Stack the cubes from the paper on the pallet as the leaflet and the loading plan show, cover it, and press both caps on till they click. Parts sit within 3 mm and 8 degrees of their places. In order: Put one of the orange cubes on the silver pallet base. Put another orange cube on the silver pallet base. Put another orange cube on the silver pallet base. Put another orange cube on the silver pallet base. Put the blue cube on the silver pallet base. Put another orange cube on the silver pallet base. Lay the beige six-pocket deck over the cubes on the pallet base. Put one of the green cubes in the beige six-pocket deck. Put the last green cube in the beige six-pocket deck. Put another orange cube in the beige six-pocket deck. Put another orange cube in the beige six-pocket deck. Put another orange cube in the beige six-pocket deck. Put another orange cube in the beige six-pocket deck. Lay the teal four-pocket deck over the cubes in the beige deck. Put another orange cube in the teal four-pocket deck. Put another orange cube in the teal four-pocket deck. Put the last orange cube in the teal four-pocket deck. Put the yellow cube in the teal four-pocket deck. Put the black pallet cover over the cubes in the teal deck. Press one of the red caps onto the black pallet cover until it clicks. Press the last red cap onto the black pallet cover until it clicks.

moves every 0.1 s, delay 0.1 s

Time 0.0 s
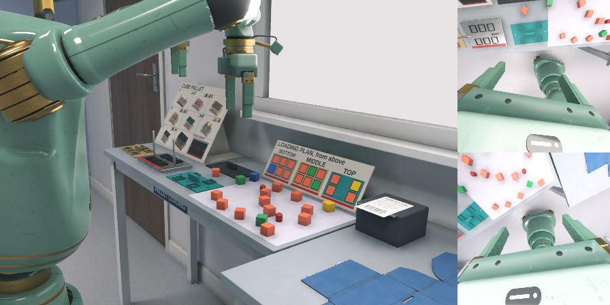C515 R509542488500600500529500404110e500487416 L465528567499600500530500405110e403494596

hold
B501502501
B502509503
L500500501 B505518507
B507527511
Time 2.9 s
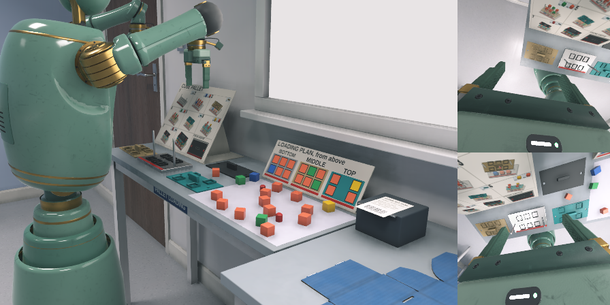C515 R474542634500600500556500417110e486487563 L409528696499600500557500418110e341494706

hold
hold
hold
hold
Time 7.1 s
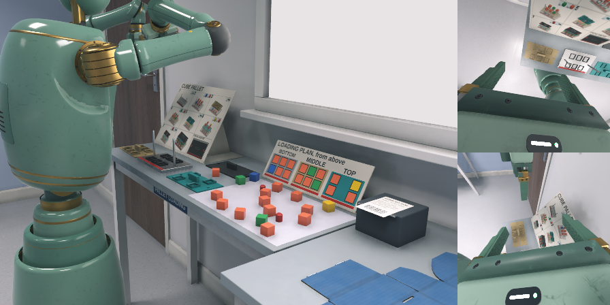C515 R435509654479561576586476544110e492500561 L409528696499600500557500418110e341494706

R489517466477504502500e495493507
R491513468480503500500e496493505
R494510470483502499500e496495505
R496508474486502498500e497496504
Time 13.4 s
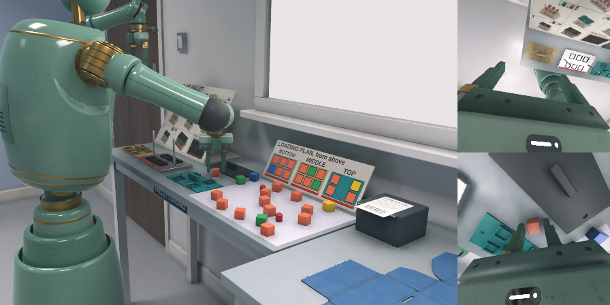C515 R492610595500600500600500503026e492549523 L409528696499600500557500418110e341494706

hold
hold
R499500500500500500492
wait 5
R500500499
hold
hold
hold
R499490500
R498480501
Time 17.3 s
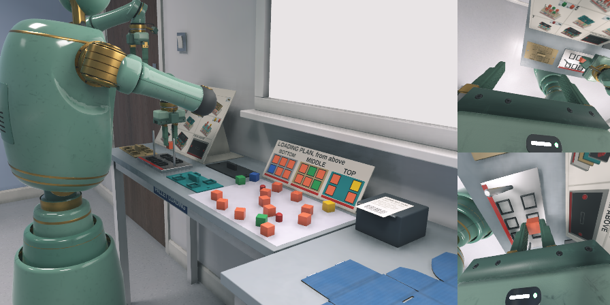C515 R448597636500600500582500557024e482546573 L409528696499600500557500418110e341495706

R501502496
hold
hold
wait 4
R500507499
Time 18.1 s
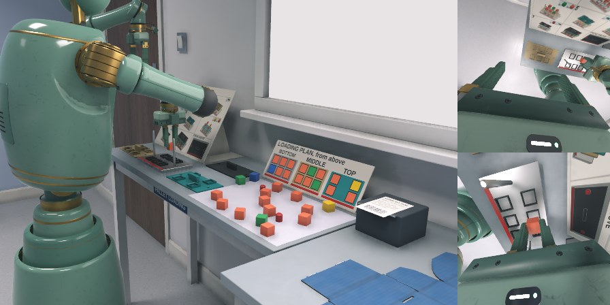C515 R449597634500600500582500557024e483547571 L409528696499600500557500418110e341494706

R500514499
R500516499
R499514500
R500511500
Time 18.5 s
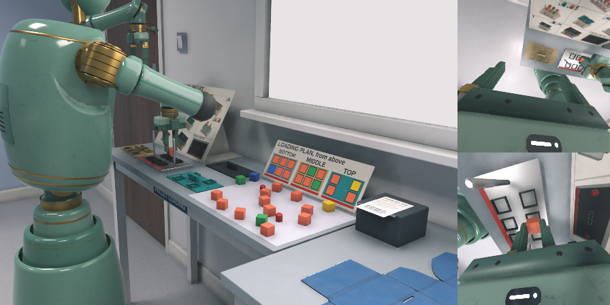C515 R449603634500600500582500557024e481551570 L409528696499600500557500418110e341494706

R500509500
R500507500
R499505500
R500504500
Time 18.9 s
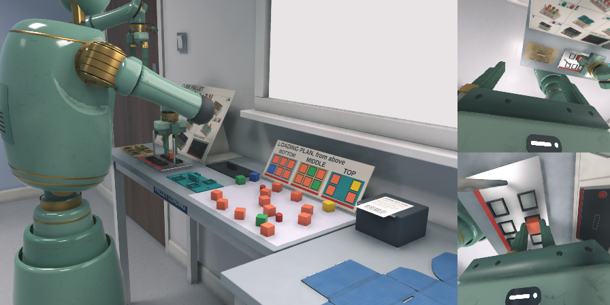C515 R449606634500600500582500557024e480552570 L409528696499600500557500418110e341494706

hold
hold
R500500500500500500515
R500500500500500500507
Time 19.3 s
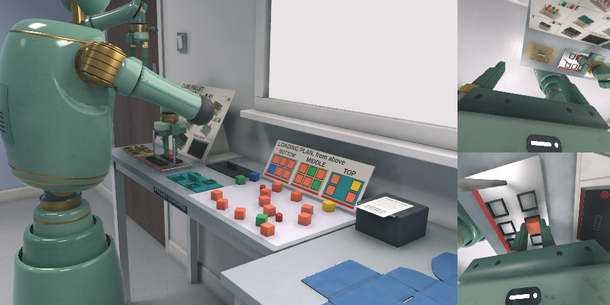C515 R449607634500600500582500557025e480553570 L409528696499600500557500418110e341494706

hold
hold
R500494499
R500485498
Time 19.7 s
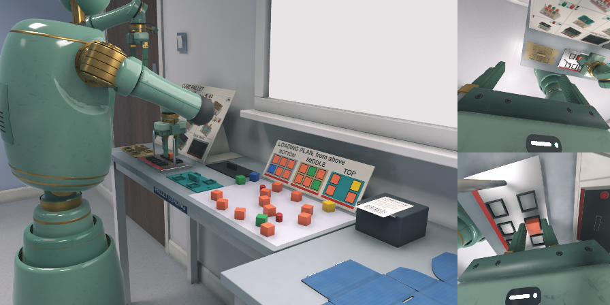C515 R449607634500600500582500557031e480553570 L409528696499600500557500418110e341494706

R506480494e508490496
R516481487
R528486479500499500506
R538490471500497500500
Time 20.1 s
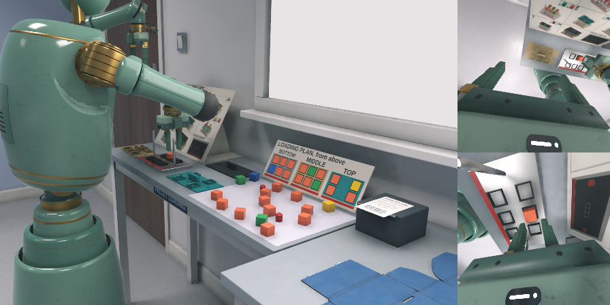C515 R453600631500600500582500557032e484549567 L409528696499600500557500418110e341495706

R544495466500495500500
R546498465500493500500e514500454
R546500465499492500500e509502455
R545500465499492500500e507500457
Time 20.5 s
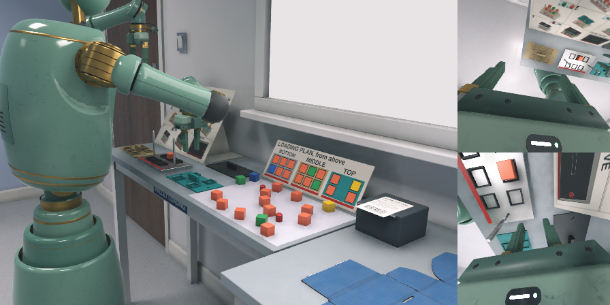C515 R474598615500600501576500565037e492548545 L409528696499600500557500418110e341494706

R546500464500492500500e505499458
R547500464500492500500e503498460
R546500464500493499500e500497463
R544499463500493499500e498496465
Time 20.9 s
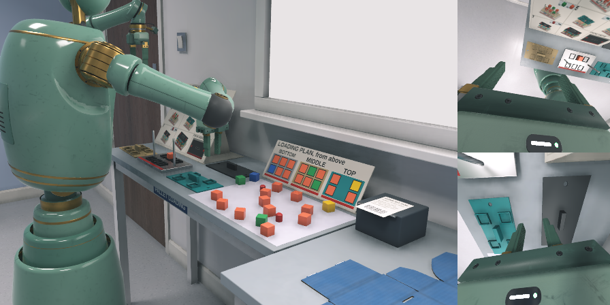C515 R494598600500600500568500573037e493547528 L409528696499600500557500418110e341494706

R542500461500492500500
R539500458500492500500
R537500455500492499500
R534500453500492499500
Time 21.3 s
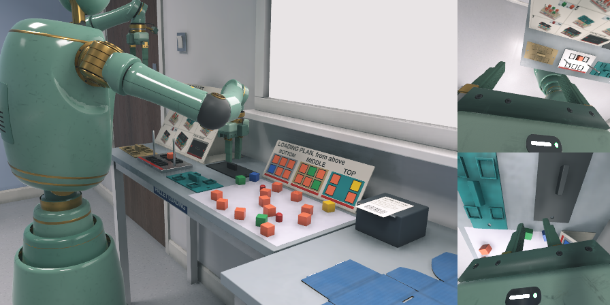C515 R511598582500600501559500581037e492545513 L409528696499600500557500418110e341494706

R531500451500492500500
R527500449500493500500
R525501449500494499500
R523502450500495499500
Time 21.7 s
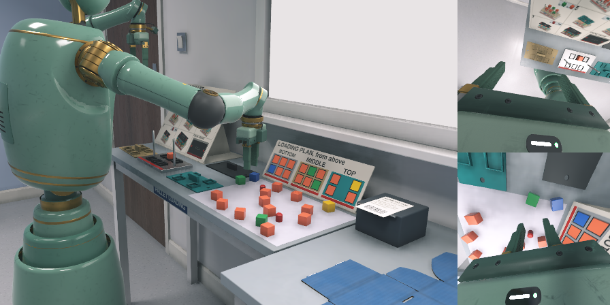C515 R522598564500600501551500586037e489542502 L409528696499600500557500418110e341494706

R519504458500496500500
R513507469
R508507482
R503503492
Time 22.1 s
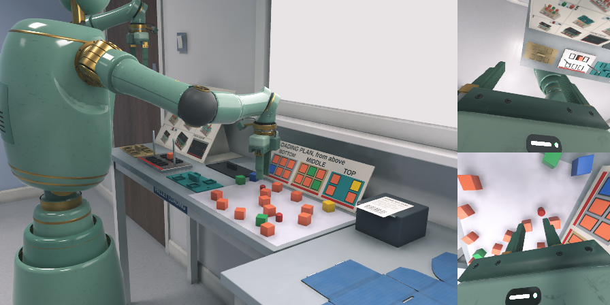C515 R529600548500600501547500588037e484539491 L409528696499600500557500418110e341494706

hold
hold
hold
hold
R500497500500508500500
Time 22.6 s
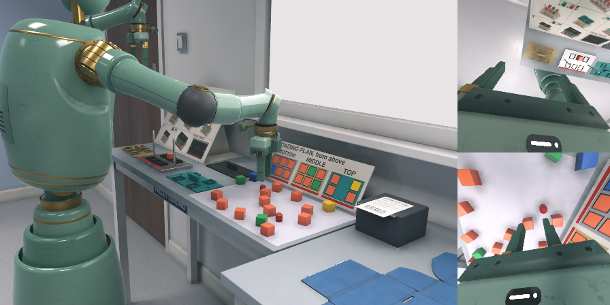C515 R529601547500600500547500588037e484539491 L409528696499600500557500418110e341494706

R500495500500516500500
R500495499499519500500
R500496499499520500500
R500497499500519500500
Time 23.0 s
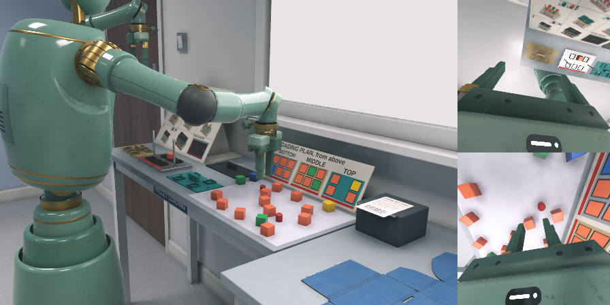C515 R530599547500600500568500573037e484538491 L409528696499600500557500418110e341494706

R500498498500519500500
R499498497500518500500
R500498497500518500500
R500498498500518500500
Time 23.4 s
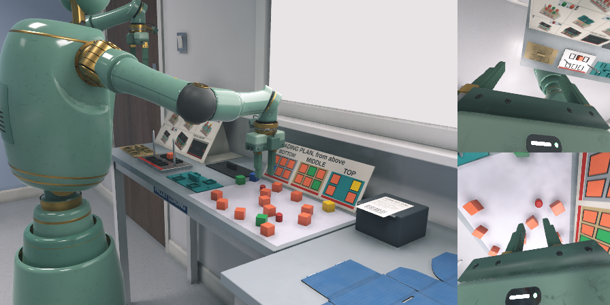C515 R530598546500600500585500553037e484537490 L409528696499600500557500418110e341494706

R500499497500519501500
R500499497500519501500
R500500497500518500500
R500500497500518500500
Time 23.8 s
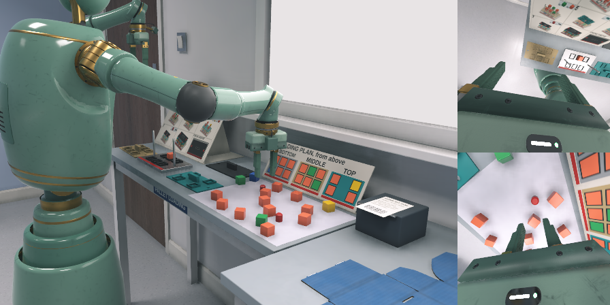C515 R530598545500600500595500531037e484536490 L409528696499600500557500418110e341494706

R500499497500518500500
R500499497500519500500
R500499497500518500500
R500500497500518500500
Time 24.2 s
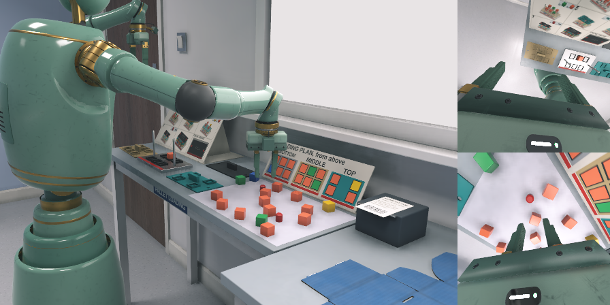C515 R530598544500600500600500504037e484535489 L409528696499600500557500418110e341494706

R500500497500518500500
R500500497500518500500
R500499497500518500500
R500500497500519501500
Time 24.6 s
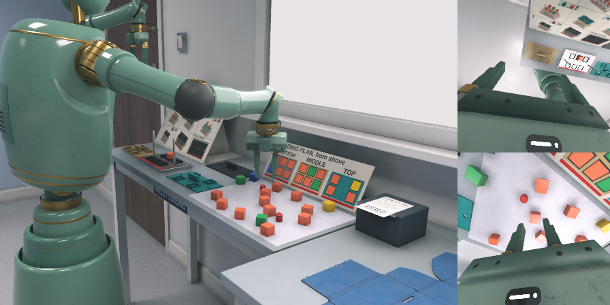C515 R530598543500600500597500477037e483535488 L409528696499600500557500418110e341494706

R500501497500519501500
R500505498500517500500
R500507498500513500500
R500506499500507500500
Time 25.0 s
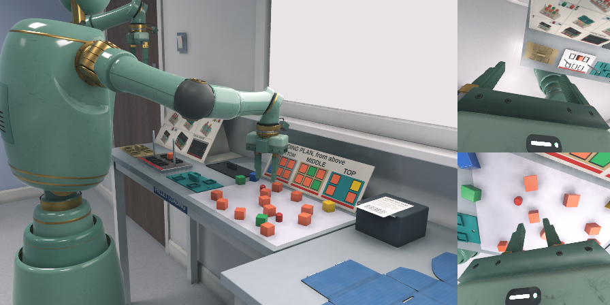C515 R530600542500600500588500453037e483534488 L409528696499600500557500418110e341494706

hold
hold
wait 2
R500508500
R500517501
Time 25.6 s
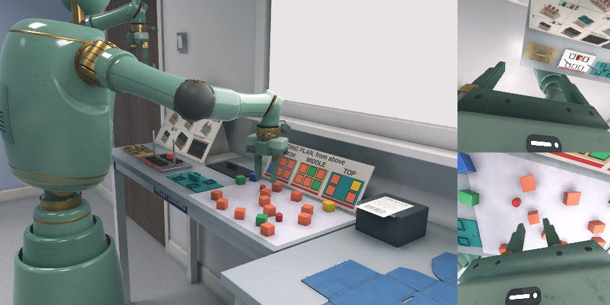C515 R530601542500600500587500450037e483535488 L409528696499600500557500418110e341494706

R499520501
R499518500
R499513500
R500509500
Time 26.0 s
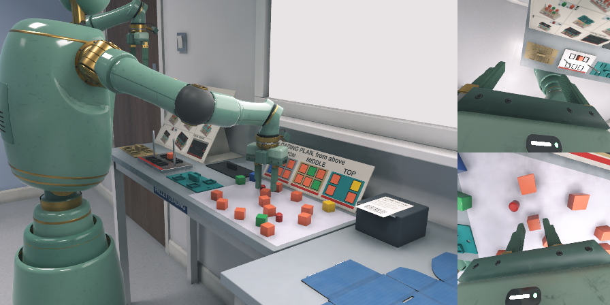C515 R530608542500600500587500450037e483538489 L409528696499600500557500418110e341494706

R500505500
hold
hold
R500499500500500500481
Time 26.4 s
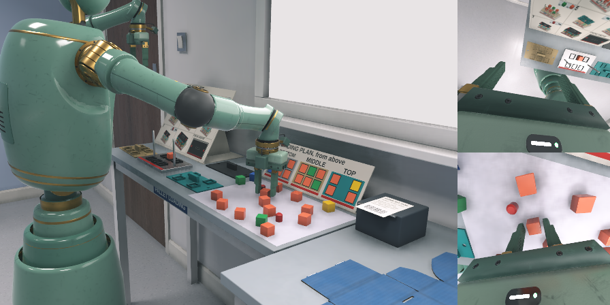C515 R530611542500600500587500450037e483539490 L409528696499600500557500418110e341494706

hold
hold
hold
hold
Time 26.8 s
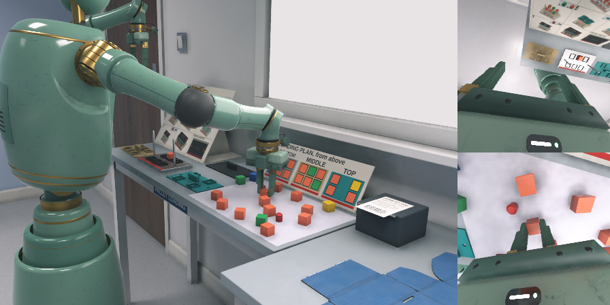C515 R530611542500600500587500450024e483539490 L409528696499600500557500418110e341494706

R499500500500500500492
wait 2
R500500499
R500498499
R500488500
R499477502
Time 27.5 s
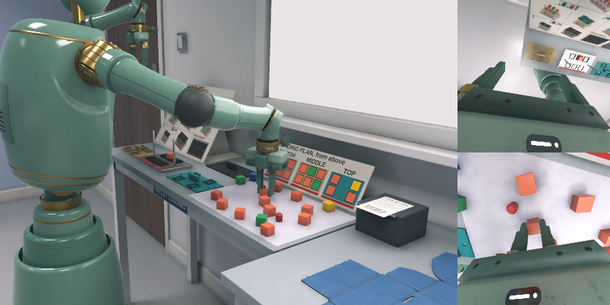C515 R530610542500600500587500450024e483539490 L409528696499600500557500418110e341494706

R498472507
R495473515
R493479526499498500500
R490485535499495500500
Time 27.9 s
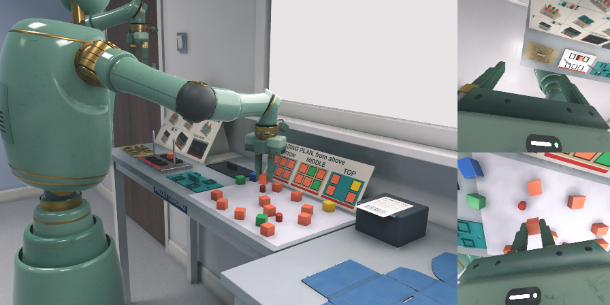C515 R529598548500600500587500451024e485536491 L409528696499600500557500418110e341494706

R486492543500491500500
R483496548500487500500
R479499549500484500500
R475499549500483500500
